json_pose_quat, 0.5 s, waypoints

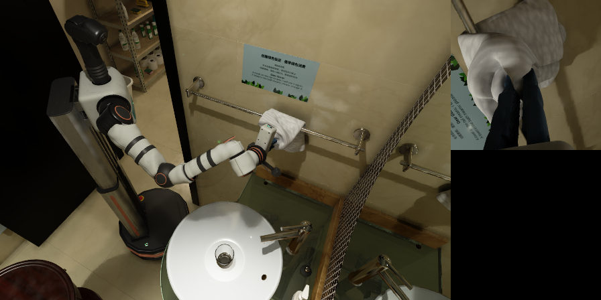R 596 -368 463, 77 51 -37, -31 -21 -93, 9. Camera 239 -904 1180, 20 60 -77, 95 -31 0
{"arm": {"position": [0.596, -0.368, 0.463], "rotation": [0.494, -0.731, 0.390, -0.265], "gripper": 0.009}}

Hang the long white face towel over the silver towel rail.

{"arm": {"position": [0.599, -0.366, 0.437], "rotation": [0.490, -0.733, 0.392, -0.262], "gripper": 0.000}}
